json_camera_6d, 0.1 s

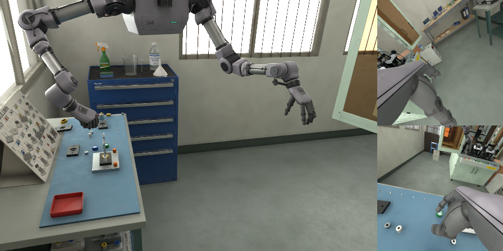R -460 3 1385, -10 70 71, 99 8 7, 17, tips 15 24 125, 22 68 126, 5 44 74, -11 40 66, -27 38 60. L 488 -37 1349, -3 91 41, -49 -37 79, 96, tips 15 12 123, 26 -105 124, 5 -106 125, -16 -106 122, -40 -102 103. Base. Camera 703, 3 -91 -41
{"right": {"position": [-0.460, 0.003, 1.385], "rotation": [0.008, -0.715, 0.699, 0.995, 0.076, 0.066], "gripper": 0.017, "thumb": [0.015, 0.024, 0.125], "index": [0.022, 0.068, 0.126], "middle": [0.005, 0.044, 0.074], "ring": [-0.011, 0.040, 0.066], "little": [-0.027, 0.038, 0.060]}, "left": {"position": [0.488, -0.037, 1.349], "rotation": [-0.870, 0.178, -0.461, -0.493, -0.370, 0.788], "gripper": 0.096, "thumb": [0.015, 0.012, 0.123], "index": [0.026, -0.105, 0.124], "middle": [0.005, -0.106, 0.125], "ring": [-0.016, -0.106, 0.122], "little": [-0.040, -0.102, 0.103]}, "base": [0.000, 0.000, 0.000]}

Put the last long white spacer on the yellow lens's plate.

{"right": {"position": [-0.486, 0.008, 1.431], "rotation": [-0.059, -0.735, 0.675, 0.988, 0.053, 0.143], "gripper": 0.017, "thumb": [0.015, 0.024, 0.125], "index": [0.023, 0.068, 0.126], "middle": [0.005, 0.044, 0.074], "ring": [-0.011, 0.040, 0.066], "little": [-0.027, 0.038, 0.060]}, "left": {"position": [0.488, -0.038, 1.350], "rotation": [-0.870, 0.179, -0.460, -0.493, -0.370, 0.788], "gripper": 0.096, "thumb": [0.015, 0.012, 0.123], "index": [0.026, -0.105, 0.124], "middle": [0.005, -0.106, 0.125], "ring": [-0.016, -0.106, 0.122], "little": [-0.040, -0.102, 0.103]}, "base": [0.000, 0.000, 0.000]}
